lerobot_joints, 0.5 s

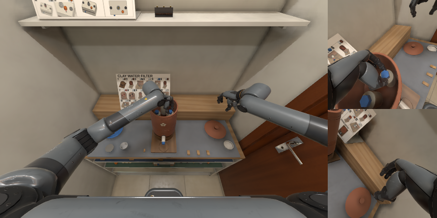R joints 24 84 -43 110 56 -40 28, 586 -375 366, 5 -10 -99, 96 27 2, 52, tips 17 12 124, 27 81 125, 6 81 124, -13 41 66. L joints 41 27 -49 96 47 -68 37, 569 -38 335, -27 -18 -95, -87 47 15, 10, tips 15 -27 123, 25 -61 125, 6 -44 64, -13 -42 57. Torso joints 925. Base. Head 0 50. Camera 128 0 875, 64 0 -77, 0 -100 0
{"right_j1.pos": 24.4, "right_j2.pos": 84.0, "right_j3.pos": -42.8, "right_j4.pos": 110.1, "right_j5.pos": 55.6, "right_j6.pos": -39.7, "right_j7.pos": 27.9, "right_grip.pos": 54, "right_thumb_x.pos": 16.7, "right_thumb_y.pos": 12.5, "right_thumb_z.pos": 123.7, "right_index_x.pos": 26.6, "right_index_y.pos": 80.5, "right_index_z.pos": 124.6, "right_middle_x.pos": 5.6, "right_middle_y.pos": 81.4, "right_middle_z.pos": 124.2, "right_ring_x.pos": -13.2, "right_ring_y.pos": 40.7, "right_ring_z.pos": 66.3, "left_j1.pos": 41.4, "left_j2.pos": 26.9, "left_j3.pos": -48.5, "left_j4.pos": 96.0, "left_j5.pos": 46.5, "left_j6.pos": -68.4, "left_j7.pos": 37.4, "left_grip.pos": 10, "left_thumb_x.pos": 15.5, "left_thumb_y.pos": -26.6, "left_thumb_z.pos": 123.1, "left_index_x.pos": 24.8, "left_index_y.pos": -61.5, "left_index_z.pos": 125.5, "left_middle_x.pos": 5.6, "left_middle_y.pos": -43.8, "left_middle_z.pos": 63.7, "left_ring_x.pos": -13.5, "left_ring_y.pos": -42.0, "left_ring_z.pos": 57.2, "t1.pos": 925.1, "forward.pos": 0.0, "left.pos": 0.0, "turn_left.pos": 0.0, "pan.pos": 0.0, "tilt.pos": 50.0}

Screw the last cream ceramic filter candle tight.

{"right_j1.pos": 24.4, "right_j2.pos": 84.0, "right_j3.pos": -42.8, "right_j4.pos": 110.1, "right_j5.pos": 55.6, "right_j6.pos": -39.7, "right_j7.pos": 27.9, "right_grip.pos": 55, "right_thumb_x.pos": 16.8, "right_thumb_y.pos": 12.6, "right_thumb_z.pos": 123.7, "right_index_x.pos": 27.1, "right_index_y.pos": 80.7, "right_index_z.pos": 124.6, "right_middle_x.pos": 5.6, "right_middle_y.pos": 81.5, "right_middle_z.pos": 124.2, "right_ring_x.pos": -13.4, "right_ring_y.pos": 40.7, "right_ring_z.pos": 66.0, "left_j1.pos": 41.6, "left_j2.pos": 26.9, "left_j3.pos": -48.5, "left_j4.pos": 95.6, "left_j5.pos": 47.5, "left_j6.pos": -68.7, "left_j7.pos": 36.7, "left_grip.pos": 17, "left_thumb_x.pos": 15.3, "left_thumb_y.pos": -21.6, "left_thumb_z.pos": 123.4, "left_index_x.pos": 25.0, "left_index_y.pos": -67.8, "left_index_z.pos": 125.7, "left_middle_x.pos": 5.6, "left_middle_y.pos": -43.5, "left_middle_z.pos": 64.6, "left_ring_x.pos": -13.5, "left_ring_y.pos": -41.5, "left_ring_z.pos": 57.3, "t1.pos": 925.0, "forward.pos": 0.0, "left.pos": 0.0, "turn_left.pos": 0.0, "pan.pos": 0.2, "tilt.pos": 50.0}
